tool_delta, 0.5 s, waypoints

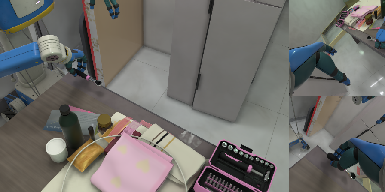R -271 784 825, 0 100 0, 52 0 86, 15, tips 16 31 124, 22 61 125, 5 61 126. L -168 618 1004, 0 100 0, -83 0 56, 96, tips 15 12 123, 21 -106 124, 4 -106 125. Base. Camera 837, 0 75 66, 100 0 0

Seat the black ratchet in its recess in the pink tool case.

R478506436500500500485t503531487i498481492m500487494 L500500500500500500500
